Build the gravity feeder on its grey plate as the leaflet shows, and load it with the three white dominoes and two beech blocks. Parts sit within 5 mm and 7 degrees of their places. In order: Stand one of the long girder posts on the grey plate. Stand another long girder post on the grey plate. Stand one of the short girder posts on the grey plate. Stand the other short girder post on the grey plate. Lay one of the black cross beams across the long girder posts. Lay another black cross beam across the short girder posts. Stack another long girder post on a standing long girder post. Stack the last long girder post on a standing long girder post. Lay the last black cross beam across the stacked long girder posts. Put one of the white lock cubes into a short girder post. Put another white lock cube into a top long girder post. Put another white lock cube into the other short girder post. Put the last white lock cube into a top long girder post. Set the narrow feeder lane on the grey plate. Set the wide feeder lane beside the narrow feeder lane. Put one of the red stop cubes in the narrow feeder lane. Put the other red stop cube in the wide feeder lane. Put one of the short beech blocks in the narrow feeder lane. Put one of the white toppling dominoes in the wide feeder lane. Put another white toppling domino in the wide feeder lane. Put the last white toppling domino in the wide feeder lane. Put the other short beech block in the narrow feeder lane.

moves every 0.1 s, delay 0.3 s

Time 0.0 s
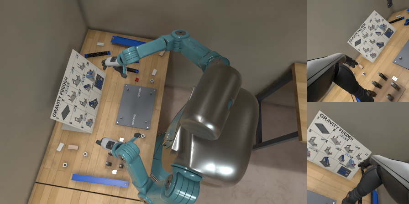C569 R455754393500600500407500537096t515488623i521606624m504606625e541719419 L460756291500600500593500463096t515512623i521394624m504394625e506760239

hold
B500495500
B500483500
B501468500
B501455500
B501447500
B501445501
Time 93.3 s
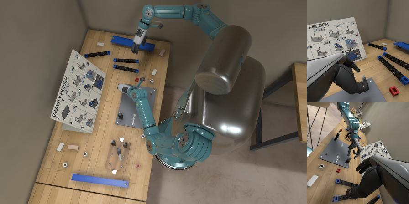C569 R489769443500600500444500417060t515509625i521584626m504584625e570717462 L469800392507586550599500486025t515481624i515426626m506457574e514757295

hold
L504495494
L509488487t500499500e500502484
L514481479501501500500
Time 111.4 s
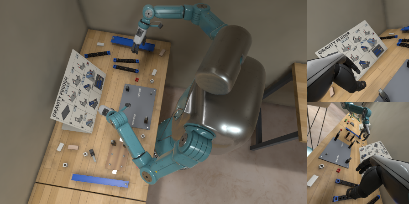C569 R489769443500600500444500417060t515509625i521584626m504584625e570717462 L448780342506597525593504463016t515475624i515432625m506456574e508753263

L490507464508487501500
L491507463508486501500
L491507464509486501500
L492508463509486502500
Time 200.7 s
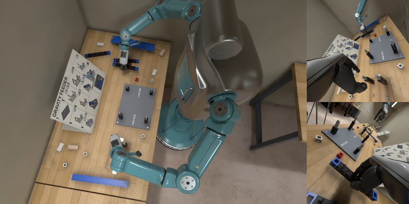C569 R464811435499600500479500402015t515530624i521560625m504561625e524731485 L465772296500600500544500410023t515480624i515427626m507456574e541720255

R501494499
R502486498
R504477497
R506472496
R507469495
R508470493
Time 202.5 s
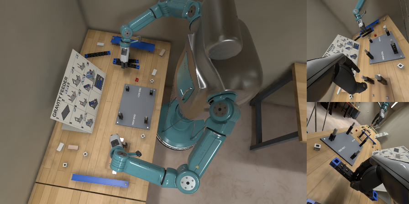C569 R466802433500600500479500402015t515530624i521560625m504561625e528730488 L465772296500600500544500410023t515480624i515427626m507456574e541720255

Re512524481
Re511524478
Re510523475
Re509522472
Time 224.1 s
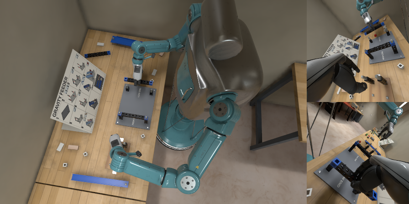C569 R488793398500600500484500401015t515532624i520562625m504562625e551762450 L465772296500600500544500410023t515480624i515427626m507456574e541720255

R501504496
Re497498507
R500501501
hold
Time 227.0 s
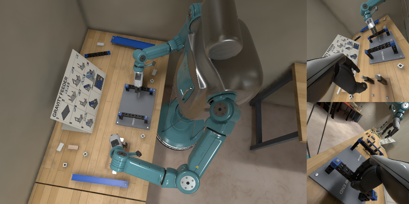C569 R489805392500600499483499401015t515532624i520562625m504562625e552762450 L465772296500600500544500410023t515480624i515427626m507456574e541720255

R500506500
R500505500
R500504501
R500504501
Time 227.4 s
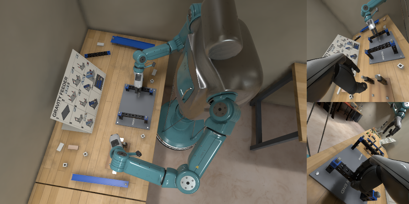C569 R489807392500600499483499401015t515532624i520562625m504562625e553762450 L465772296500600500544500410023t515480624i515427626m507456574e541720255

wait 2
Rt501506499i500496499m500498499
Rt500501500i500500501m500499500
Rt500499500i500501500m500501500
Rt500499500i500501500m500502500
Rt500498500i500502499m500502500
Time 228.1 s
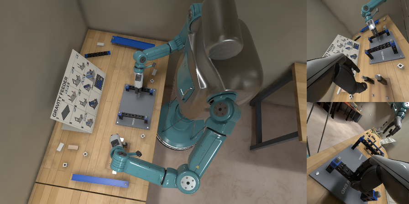C569 R489808392500600498483498401016t515531624i521561625m504562625e553762450 L465772296500600500544500410023t515480624i515427626m507456574e541720255

Rt500497500i500503500m500503500
Rt500491500i500509500m500509500
Rt500490500i500510500m500510500
Ri500508500
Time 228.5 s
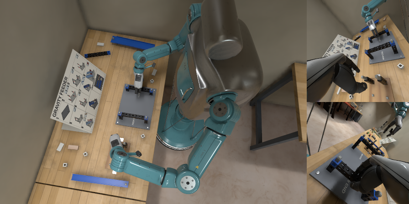C569 R489809392500600499483499401020t515529624i521563625m504564625e553762450 L465772296500600500544500410023t515480624i515427626m507456574e541720255

hold
hold
hold
R500497500
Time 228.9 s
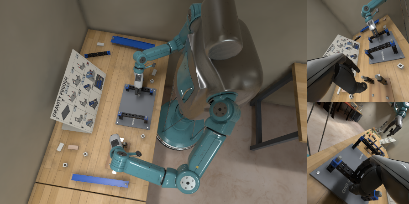C569 R489809392500600499483499401039t515520624i521574625m504574625e553762450 L465772296500600500544500410023t515480624i515427626m507456574e541720255

R500493500
R500486501
R500479501
R499475502500501500500
R498475503500504500500
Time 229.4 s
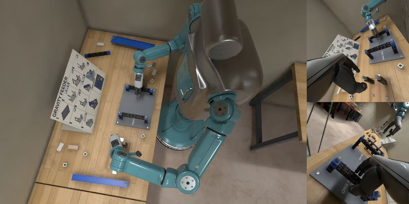C569 R489807392500600499483499401041t515519624i521575625m504575625e553762450 L465772296500600500544500410023t515480624i515427626m507456574e541720255

R497476504500507500500e502501498
R497477506500511499500
R496478506500514499500
R495478506501514500500
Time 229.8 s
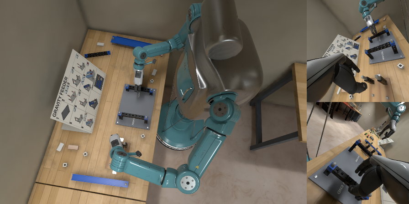C569 R489798393499600499481499402041t515518624i521575625m504575625e552762451 L465772296500600500544500410023t515480624i515427626m507456574e541720255

R495478507501514500500
R495479508500514500500
R495479508500514500500
R495479508501514500500
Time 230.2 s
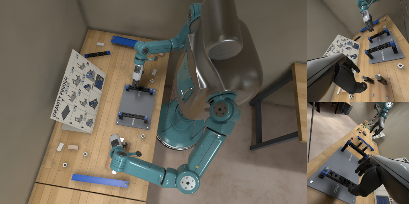C569 R487788396500600499464499407041t515518624i521575625m504575625e553762450 L465772296500600500544500410023t515480624i515427626m507456574e541720255

R495481507501513500500e495499501
R497485505500510500500e494498506
R499491503500506500500
hold
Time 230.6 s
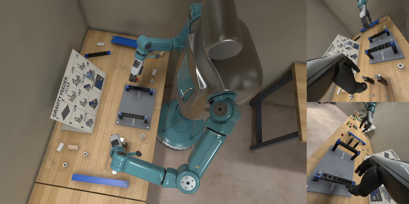C569 R485779399500600500445499416041t515518624i521575625m504575625e554763448 L465772296500600500544500410023t515480624i515427626m507456574e541720255

hold
hold
L500501500501497499500
L501503499503494498500
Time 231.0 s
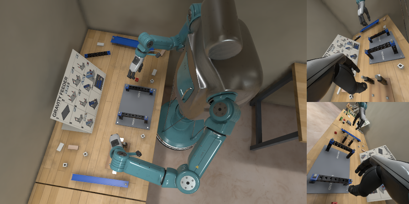C569 R485775401500600500437500422041t515518624i521575625m504575625e552762450 L465772296500600500544500410023t515480624i515427626m507456574e541720255

L501505498505490497500
L501506498506487496500
L502506499507486495500
L503506499507486495500
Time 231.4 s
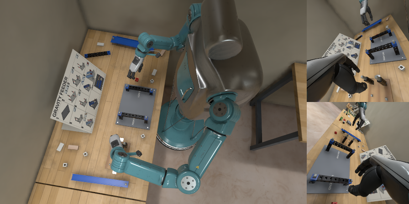C569 R484775401500600500437500422041t515518624i521575625m504575625e552762450 L466773296502600503549501413023t515480624i515427626m507456574e542720255

L502506498507486496500
L502507498507486496500
L502508498507486496500
L502508498507486496500
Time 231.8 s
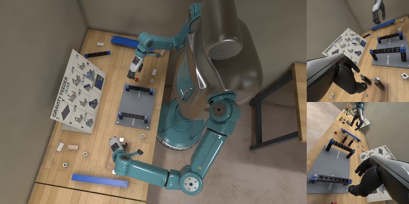C569 R484775401500600500437500422041t515518624i521575625m504575625e552762450 L467776296508599513566505425023t515480624i515427626m507456574e545722254

L503508499506486495500
L502507499506486495500
L502507498507486496500
L502507498507486496500
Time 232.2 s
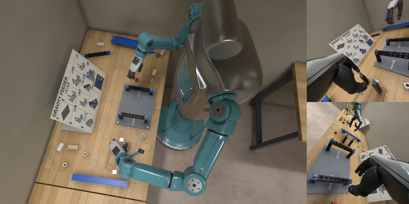C569 R484775401500600500437500422041t515518624i521575625m504575625e552762450 L468779296510596525580507441023t515480624i515427626m507456574e549723253

L502507499507486495500
L502506499507486495500
L502506498507486496500
L503507498506486496500
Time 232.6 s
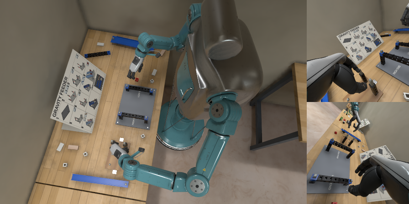C569 R485775401500600500437500422041t515518624i521575625m504575625e552762450 L469782295511593536591505459023t515480624i515427626m507456574e552724252

L503510500505488496500
L503515504504491497500
L501521508
L501525509i500501500e496510507
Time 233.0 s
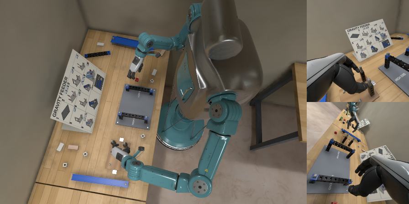C569 R485775401500600500437500422041t515518624i521575625m504575625e552762450 L469784295509588546598502478023t515480624i515427626m507456574e556725251

L501524508500500500500
L501521507t500499500
L501520505
L501518504
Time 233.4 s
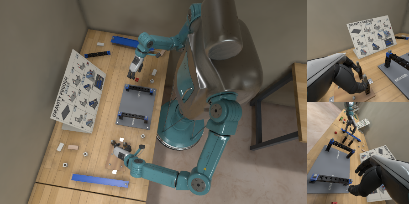C569 R484775401500600500437500422041t515518624i521575625m504575625e552762450 L470793298508587549599500484023t515480624i515427626m507456574e556728253

L500515504
L499511503
L500507503
hold
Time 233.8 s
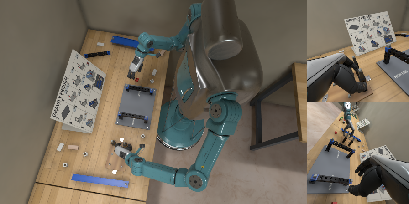C569 R484775401500600500437500422041t515518624i521575625m504575625e552762450 L471801300508587549599500484022t515479624i515428626m507456574e555733257

hold
L500500500
hold
hold
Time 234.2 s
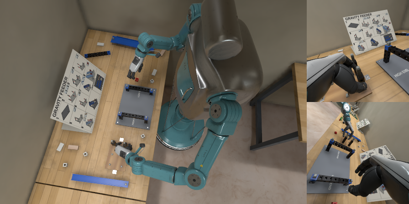C569 R484775401500600500437500422041t515518624i521575625m504575625e552762450 L471804301508587549599500484022t515479624i515428626m507456574e554734258

L500501499t500499500i500502500
L500501498t500495499i500506499m500500499
L500501498t500498500i500503500m499500500
Lt500496500i500505500
Lm500500501
Lt500497500i500505500
Lt500497500i500505500
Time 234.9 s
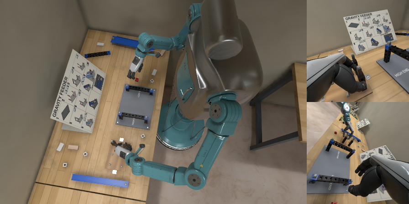C569 R484775401500600500437500422041t515518624i521575625m504575625e552762450 L470804301508587549599500484017t515476624i516431625m506457574e554735258

Lt500496500i500505500
Li500505500
Lt500496500i500506500
Lt500498500i500504499m500500499
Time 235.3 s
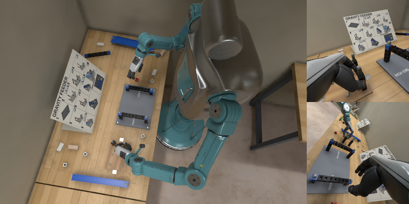C569 R484775401500600500437500422041t515518624i521575625m504575625e552762450 L470804301508587549599500484011t515472624i516437626m506457574e554735258

Lt500494498i501507497m500500497
Lt500492498i501507497
Lt500490498i501508498m500500497
Lm500500497
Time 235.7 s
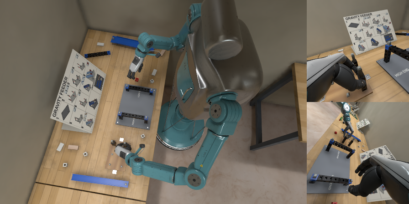C569 R484775401500600500437500422041t515518624i521575625m504575625e552762450 L470804301508587549599500484009t515472625i515440626m506456574e554735258

Lt501491498m500500497
Lt501492498i502509497m500500497
hold
Lm500500497
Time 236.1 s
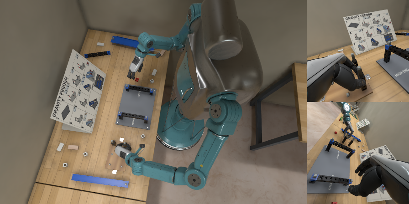C569 R484775401500600500437500422041t515518624i521575625m504575625e552762450 L470804301508587549599500484007t515470624i515440626m506456570e554735258

L499499500
L499496500m500500497
L499494500
L500493499m500499497
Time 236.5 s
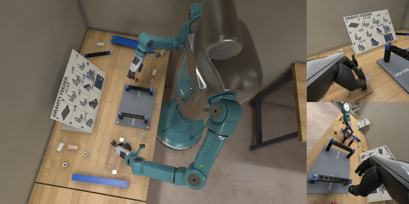C569 R484775401500600500437500422041t515518624i521575625m504575625e552762450 L471804301508587549599500484007t515470624i516440626m507456567e554735258

L501490500
L500484500
L500480500
L500479499
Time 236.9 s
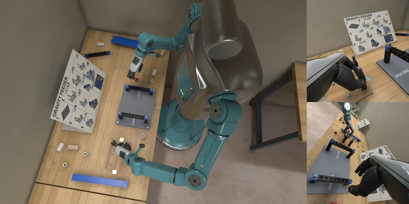C569 R484775401500600500437500422041t515518624i521575625m504575625e552762450 L470801301508587549599500484008t515470624i516440626m507455563e555734258

L500484500
L500492500
hold
hold
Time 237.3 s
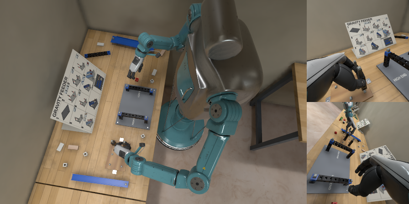C569 R484775401500600500437500422041t515518624i521575625m504575625e552762450 L470794300508587549599500484008t515470624i516440626m507455563e556730254

L501495500
L501488501
L501480501
L500475501
L500472500
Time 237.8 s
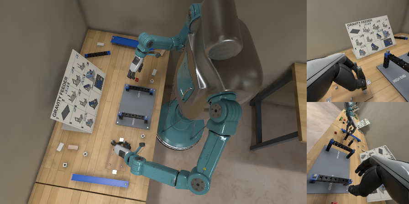C569 R484775401500600500437500422041t515518624i521575625m504575625e552762450 L471792301508587549599500484008t515470624i516440626m507455563e556728253

L500473501
L500474504
L498477510t502491498i500508498e497489496
L495482515
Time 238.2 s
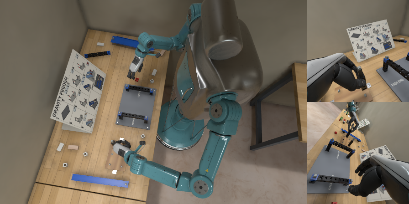C569 R484775401500600500437500422041t515518624i521575625m504575625e552762450 L471782301508587549599500484008t515470624i516440626m507455563e557724250

R500500501 L493488520
L492491523
L492491525
L492495526
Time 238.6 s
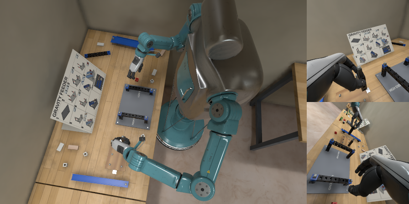C569 R484775401500600500437500422041t515518624i521575625m504575625e552762450 L470772304508587549599500484008t516470624i515440626m507455563e556720249

L493499527
L492500527
L492499527
L492500527
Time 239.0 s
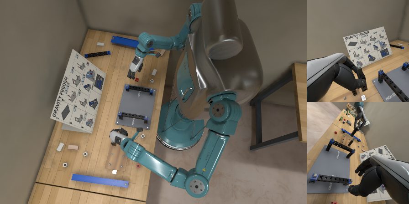C569 R485775401500600500437500422041t515518624i521575625m504575625e552762450 L467769315508587549599500484008t516470624i515440626m507455563e551723252

L493500528
L492501528
L492501527
L492500527500499500500
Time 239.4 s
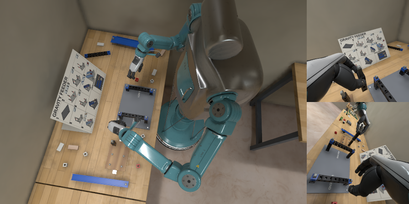C569 R484775401500600500437500422041t515518624i521575625m504575625e552762450 L464769326508587549599500484008t516470624i515440626m507455563e545727257

L493500527
L497502521
L500504514t500492498
L501505509
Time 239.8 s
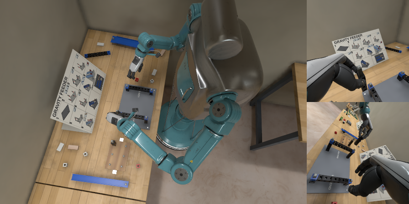C569 R484775401500600500437500422041t515518624i521575625m504575625e552762450 L462770338508587549599500484008t516470624i515440626m507455563e539731264

L501505506
L501504503
hold
hold
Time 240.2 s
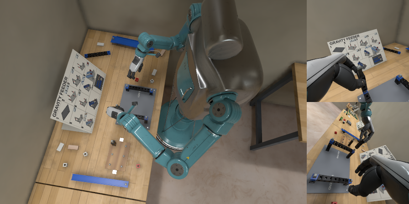C569 R485775401500600500437500422041t515518624i521575625m504575625e552762450 L461771345508587549599500485008t516470624i515440626m507455563e536734269

hold
L499502499500501500500
L498504498500502501500
L498505498
L499504498501501501500
